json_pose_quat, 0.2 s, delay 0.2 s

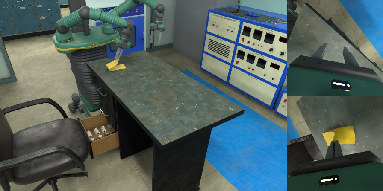R 453 74 683, -6 -40 -91, 13 90 -41, 3. L 437 438 738, 12 -23 -97, 88 47 0, 60. Base. Camera 1894 -593 1370, -71 45 -55, 53 85 0
{"right": {"position": [0.453, 0.074, 0.683], "rotation": [0.016, -0.071, -0.975, 0.208], "gripper": 0.003}, "left": {"position": [0.437, 0.438, 0.738], "rotation": [0.110, 0.509, 0.851, -0.067], "gripper": 0.060}, "base": [0.000, 0.000, 0.000]}

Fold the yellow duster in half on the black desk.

{"right": {"position": [0.452, 0.074, 0.682], "rotation": [0.017, -0.071, -0.975, 0.209], "gripper": 0.000}, "left": {"position": [0.437, 0.439, 0.738]}}
